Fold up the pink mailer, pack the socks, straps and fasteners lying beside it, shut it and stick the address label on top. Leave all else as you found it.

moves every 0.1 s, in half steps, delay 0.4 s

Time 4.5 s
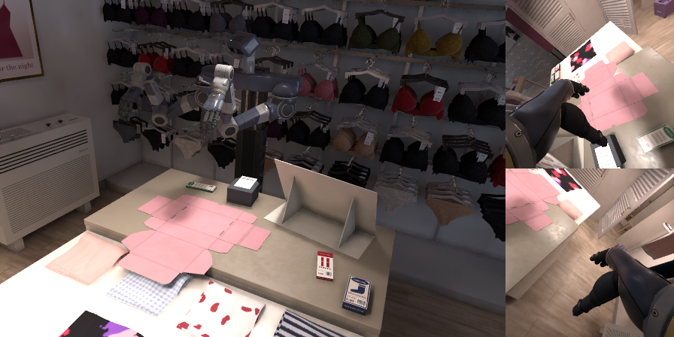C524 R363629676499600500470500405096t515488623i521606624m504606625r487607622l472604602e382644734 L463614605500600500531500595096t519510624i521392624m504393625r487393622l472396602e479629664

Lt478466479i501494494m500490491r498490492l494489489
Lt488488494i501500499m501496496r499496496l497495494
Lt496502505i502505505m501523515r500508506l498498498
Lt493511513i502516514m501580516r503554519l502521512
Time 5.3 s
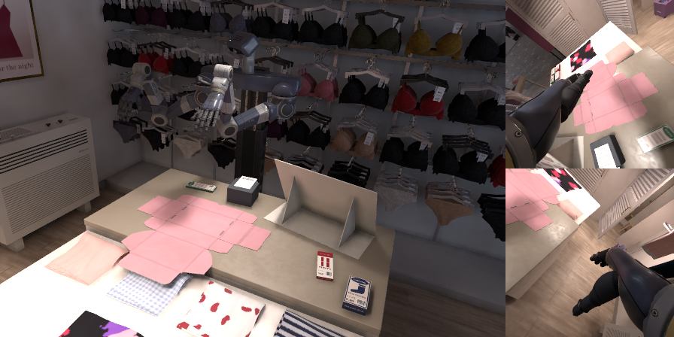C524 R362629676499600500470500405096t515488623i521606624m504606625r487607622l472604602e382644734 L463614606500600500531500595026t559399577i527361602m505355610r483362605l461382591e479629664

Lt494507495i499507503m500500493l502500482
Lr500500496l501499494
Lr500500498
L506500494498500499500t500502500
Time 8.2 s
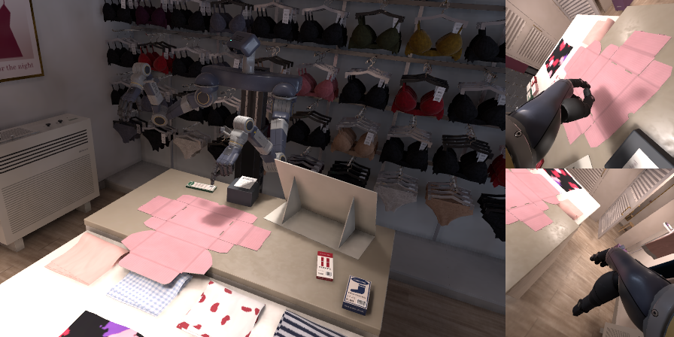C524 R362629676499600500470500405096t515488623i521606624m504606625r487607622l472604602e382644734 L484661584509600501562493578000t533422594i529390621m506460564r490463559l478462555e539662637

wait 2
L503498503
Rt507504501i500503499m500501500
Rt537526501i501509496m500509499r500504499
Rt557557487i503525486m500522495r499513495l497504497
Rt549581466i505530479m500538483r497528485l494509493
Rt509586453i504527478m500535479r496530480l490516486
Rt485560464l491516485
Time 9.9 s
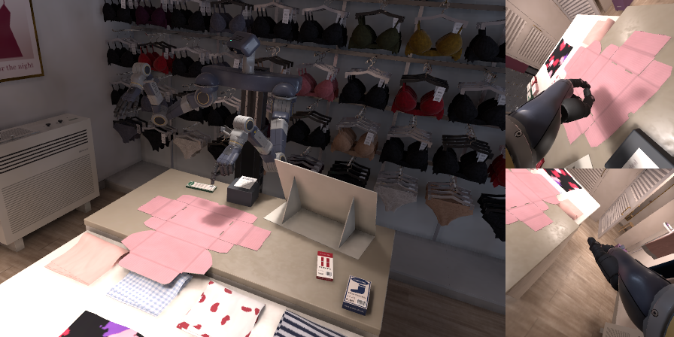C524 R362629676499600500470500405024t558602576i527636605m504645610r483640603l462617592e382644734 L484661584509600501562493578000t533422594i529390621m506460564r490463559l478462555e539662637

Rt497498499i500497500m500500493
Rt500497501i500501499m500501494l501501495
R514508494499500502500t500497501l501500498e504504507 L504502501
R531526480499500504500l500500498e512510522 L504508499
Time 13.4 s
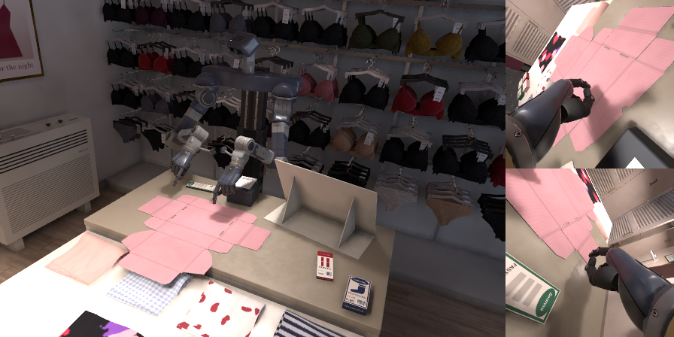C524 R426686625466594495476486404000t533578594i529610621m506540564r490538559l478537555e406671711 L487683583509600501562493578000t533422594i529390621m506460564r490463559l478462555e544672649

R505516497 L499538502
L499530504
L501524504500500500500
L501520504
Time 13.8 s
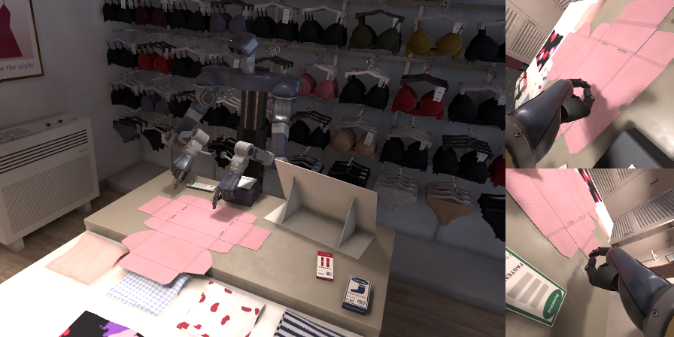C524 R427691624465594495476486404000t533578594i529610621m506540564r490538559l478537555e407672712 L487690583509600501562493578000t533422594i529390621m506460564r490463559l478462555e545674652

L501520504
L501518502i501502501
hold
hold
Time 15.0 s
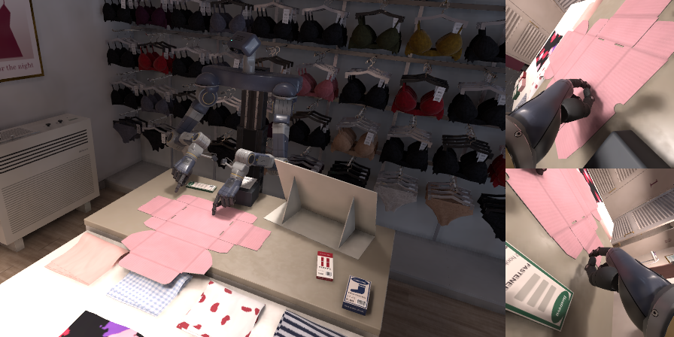C524 R428695624465594494476485404000t533578594i529610621m506540564r490538559l478537555e408672712 L486697583507600498562497578000t533422594i529390621m506460564r490463559l478462555e546677657

R509508497500498492500
R505508497497496476500i502498501
R501508498493494467500i503498501 Li501503501
R500508500494494465500i503497502
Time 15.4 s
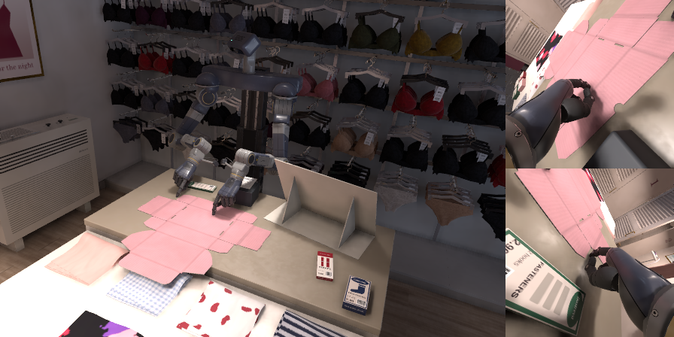C524 R430700623465593494475484404000t533578594i527611621m506540564r490538559l478537555e410674714 L486697583507600498562497578000t533422594i529389621m506460564r490463559l478462555e546677657

R500508500495494463500i504496502
R500508500493492462500e485490537
R502508499493492462500e481486534
R504506499495492463500i504496501e481484530
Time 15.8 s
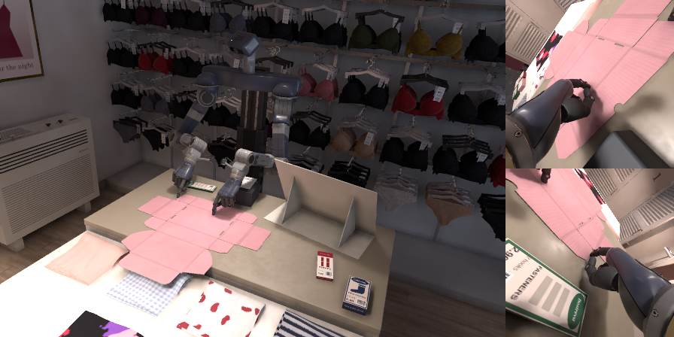C524 R430701622478597489475484404000t533578594i527612620m506540564r490538559l478537555e410674719 L486697583507600498562497578000t533422594i529390621m506460564r490463559l478462555e546677657

R509504498494492465500i505496501
R511502499492492464500i505496501
R513498498494492465500i506495501
R512492495495492469500i506496501 Li501504501
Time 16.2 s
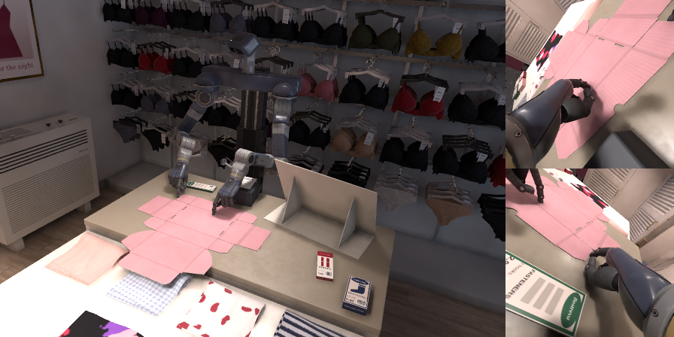C524 R430702622509598481474484405000t533578594i527611621m506540564r490538559l478537555e407673728 L486697583507600498562497578000t533422594i529390621m506460564r490463559l478462555e545677657

R514486496494492477500 Li501505501
R516480495i505499501
R507484496i498502500 Li502506502
R504492499i496503499 Li502506502
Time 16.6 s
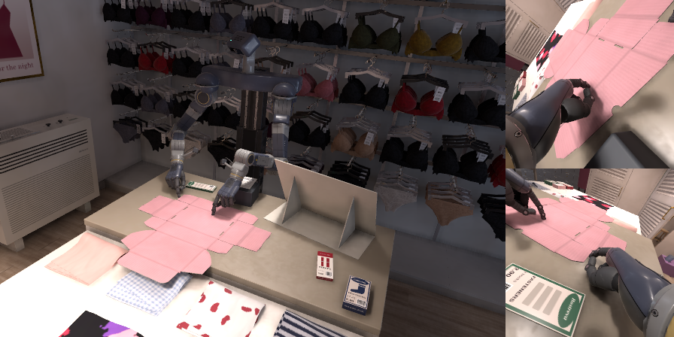C524 R432702622534591477473486405000t533578594i528608622m506540564r490538559l478537555e404669733 L486697583507600498562497578000t533422594i528388621m506460564r490463559l478462555e545677657

hold
hold
Li502507503
R499498502502502507500
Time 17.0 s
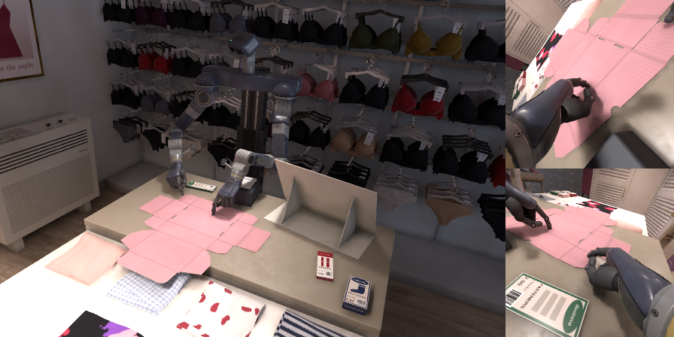C524 R434699620541588476475486404000t533578594i531608622m506540564r490538559l478537555e401667733 L486698583507600499562497578000t533422594i529387620m506460564r490463559l478462555e546677657

R499494504506504521500
R501490504508506530500 Li502508503
R499490504509506534500 Li502509503
R499492504510506535500e502506467 Li502510504
R498494506510506535500
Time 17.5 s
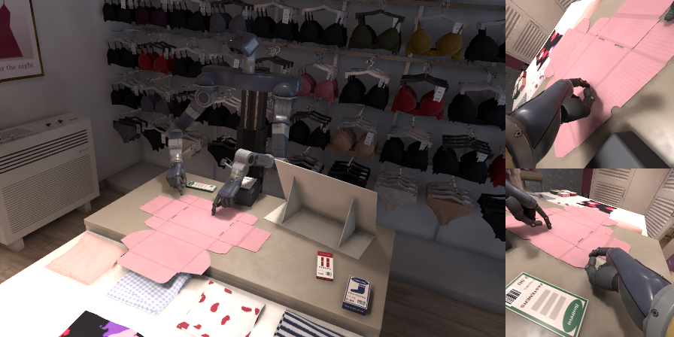C524 R434699621539589477475486404000t533578594i529610621m506540564r490538559l478537555e402668733 L486698583507600499562497578000t533422594i529388620m506460564r490463559l478462555e545677657

R498494506509506534500 Li501510504
R499496504509506534500
R501496504510506535500 Li501510503
R501496504510506535500
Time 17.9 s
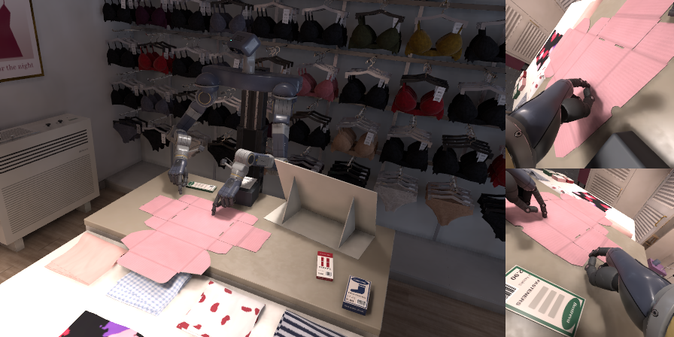C524 R433697622516597482474486404000t533578594i529610621m506540564r490538559l478537555e404670727 L486697582507600499562497579000t533422594i529388620m506460564r490463559l478462555e545676657

R501496504509506534500
R500496506509506534500
R501504504507506525500e500496460
R504518501505502512500 Li501510503
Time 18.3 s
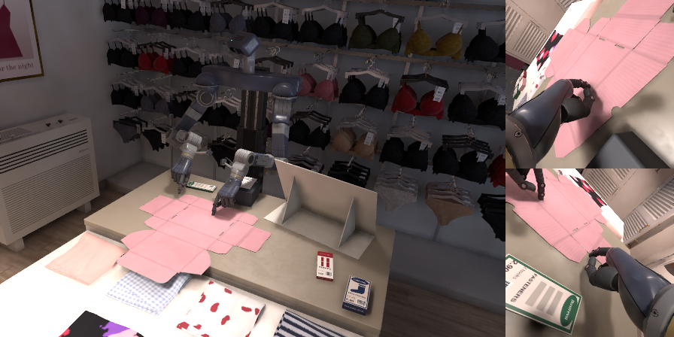C524 R431696623489599488474486405000t533578594i529610621m506540564r490538559l478537555e405671719 L486697582507600498562497579000t533422594i529389621m506460564r490463559l478462555e545676657

R504528499 Li501511503
R506528500500500500500
R509518498
R511508497 Li501512503
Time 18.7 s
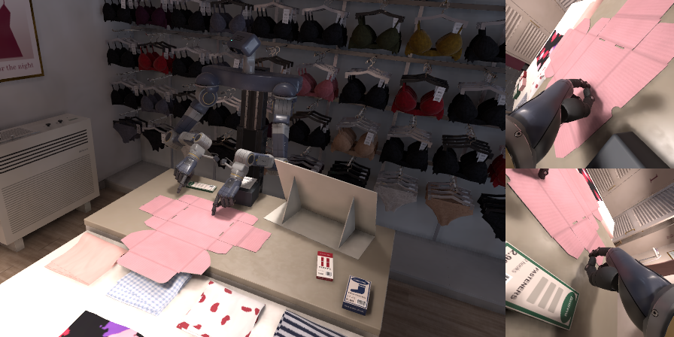C524 R430695624467594495472485405000t533578594i529610621m506540564r490538559l478537555e405671710 L486697582507600498562497579000t533422594i529389621m506460564r490463559l478462555e545677657

R510508495498498491500
R506510495496496478500
R502510499493494469500i503498501
R502510501492494464500i503497501 Li501513504
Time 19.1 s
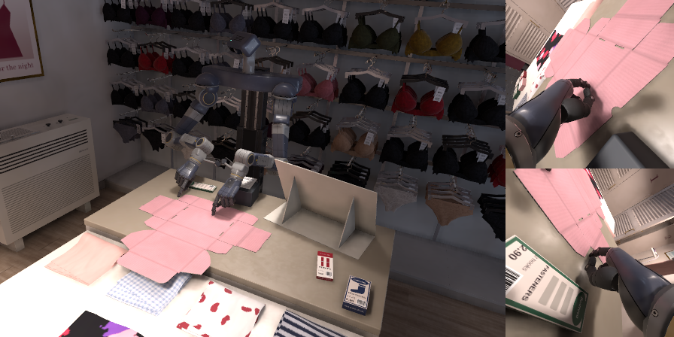C524 R431700624465594495472485405000t533578594i527611621m506540564r490538559l478537555e407671710 L486697582507600498562497579000t533422594i529389621m506460564r490463559l478462555e545677657

R502508501493494462500i504496502
R502508501493492462500i504495502e485488543
R504508499493492462500e481486540 Li501514504
R506508500493492462500e485486535
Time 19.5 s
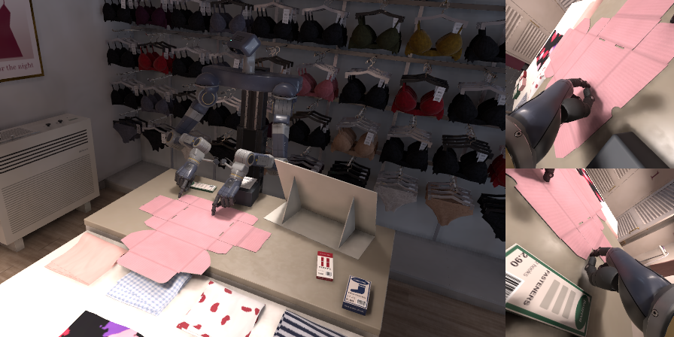C524 R433701623478597490472484405000t533578594i527612620m506540564r490538559l478537555e407672715 L486697582507600498562497579000t533422594i529389620m506460564r490463559l478462555e545677657

R508506500492492464500i505495502e482484532 Li501514505
R511504499492492464500e477480527
R511500497494490465500i506495501e473476519
R513492498493492469500i507496501e471474512
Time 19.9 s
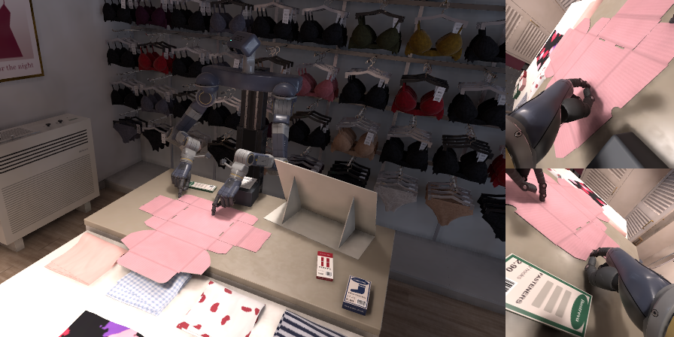C524 R433702622505598482471484406000t533578594i527612621m506540564r490538559l478537555e404671725 L486697582507600498562497579000t533422594i529389621m506460564r490463559l478462555e545676657

R511486497494494477500i505497500e475480505
R512482495i503499500e487490496
R507484496
R507492498 Li501510503
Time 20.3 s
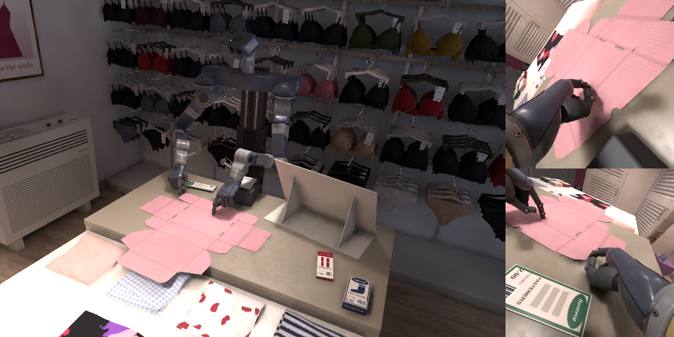C524 R434702622531592476471485405000t533578594i529609622m506540564r490538559l478537555e401667732 L486697582507600498562497579000t533422594i529392622m506460564r490463559l478462555e545676657

Ri501501499
Ri501502499 Li500510502
Li500510502
Ri500501500 Li500509502
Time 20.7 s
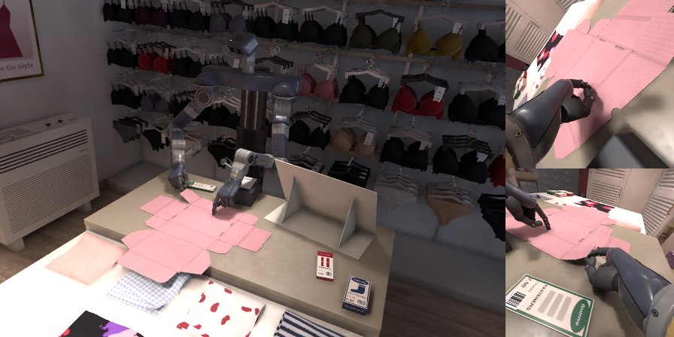C524 R436699621540588475472486405000t533578594i532606622m506540564r490538559l478537555e398665732 L486697582506600498562497579000t533422594i529392623m506460564r490463559l478462555e545676657

R507494498i500502500
R518488495501502502500i499502500
R528482492502502507500i499503499 Li501509502
R533480487502500509500i498502499 Li501508502
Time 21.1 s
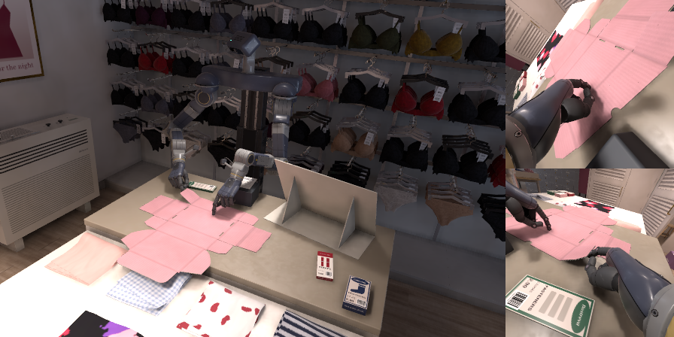C524 R436699621540588475472486405000t533578594i532607622m506540564r490538559l478537555e398665732 L486697582506600498562497579000t533422594i529392622m506460564r490463559l478462555e545677657

R534480483503500509500
R537482480503498511500i499501500 Li501509503
R539488481504496516500
R537494480504492520500
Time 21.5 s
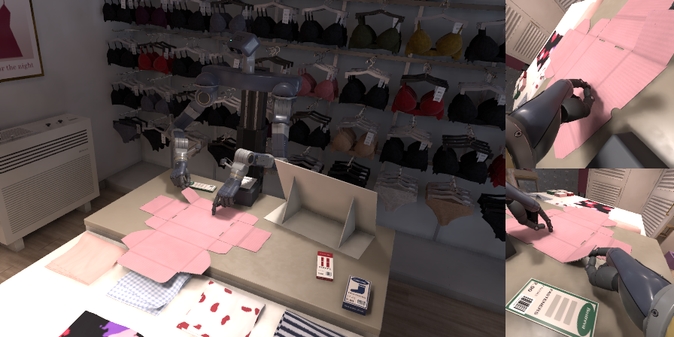C524 R439697620538589475471486405000t533578594i530610622m506540564r490538559l478537555e400667730 L486697583507600498562497578000t533422594i529391622m506460564r490463559l478462555e545677657

R538502478506490523500 Li501508503
R538510478505490525500
R536516479505490525500e499488435
R532520485503488524500i502500500 Li501507502
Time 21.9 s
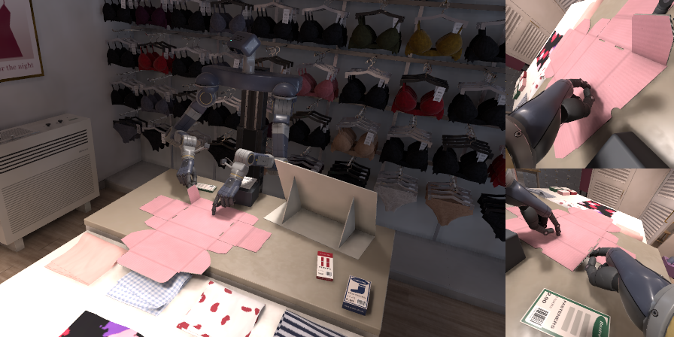C524 R447693616530593477474485405000t533578594i528611621m506540564r490538559l478537555e403670720 L486697583507600498562497578000t533422594i529391621m506460564r490463559l478462555e545677657

R526522489502492520500
R523522492502496513500 Li500507502
R516516495502500509500
hold
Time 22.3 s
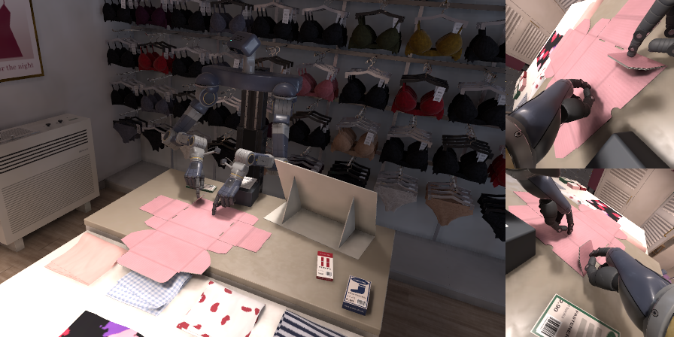C524 R454695611515597483483485403000t533578594i528611621m506540564r490538559l478537555e404669706 L486697583507600498562497578000t533422594i529391622m506460564r490463559l478462555e545677657

R498490501i501499500 Li500507502
R488472505
R479454506i501498500
R473444513i500497500e473478498 Li501506502
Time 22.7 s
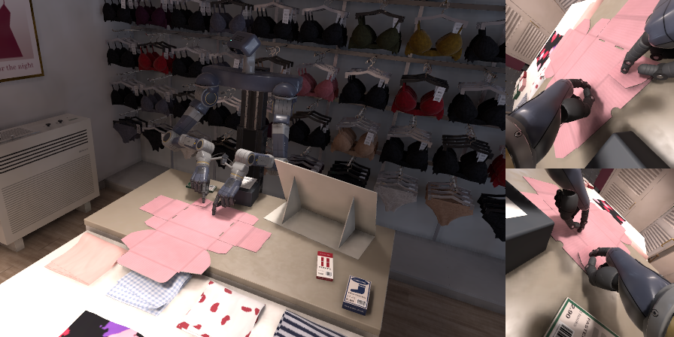C524 R458699609504599485488485402000t533578594i529612621m506540564r490538559l478537555e406668699 L486697583506600498562497578000t533422594i529391622m506460564r490463559l478462555e545677657

R466442515i499499500 L501504504
R456444514501504502500 L499484502
R444450506503512505500 L492472485
R431462494502520507500 L482476457503502497500i500501500
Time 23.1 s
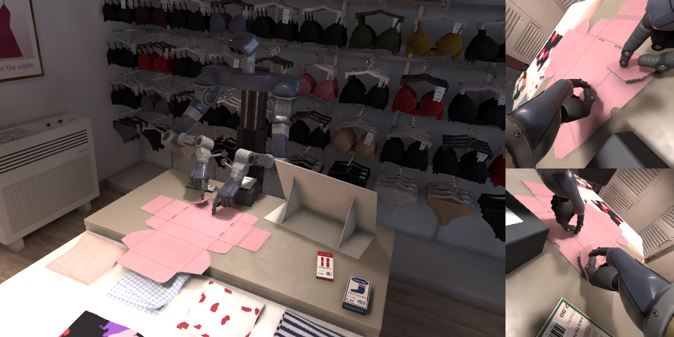C524 R456693610504599484488485402000t533578594i530610621m506540564r490538559l478537555e404667699 L486697583506600498562497578000t533422594i529391621m506460564r490463559l478462555e545677657

R423480477503524511500e482474482 L476488441501504498500i499495498
R422502455504520516500e483470472 L476494434i499494498
R426520440505512518500e490472465 L476496434500502500500
R435530432504506520500e495474461 L477498439500504500500
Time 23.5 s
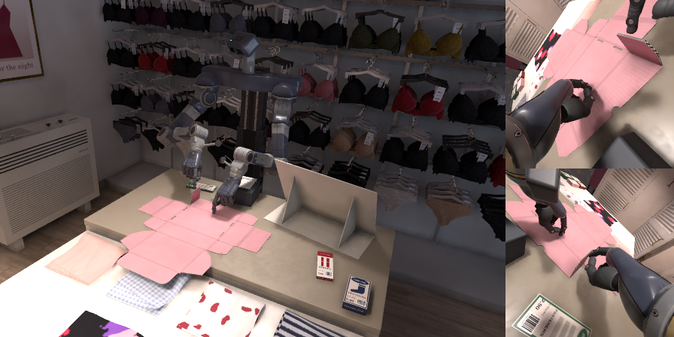C524 R446681612501599485484485402000t533578594i529609621m506540564r490538559l478537555e399662699 L485694581509600501562494578000t533422594i530396623m506460564r490463559l478462555e544675653

R440532429504504520500e501474456 L478500443
R440532428504504520500e506474452 L480504450
R444532429504502520500e511474449 L486510464
R449532432504502520500e518476449 L495518484498502501500
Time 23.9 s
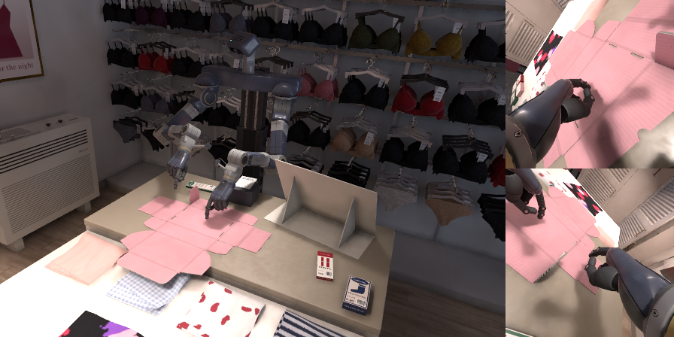C524 R429681603489599489472486405000t533578594i529610621m506540564r490538559l478537555e395657694 L480693567510599502564492577000t533422594i529391621m506460564r490463559l478462555e539666641

R459526444502502515500e520480456 L501522498
R467520457500500513500e517484465 L503524503
R477512472500500508500 L505522506
R491508489
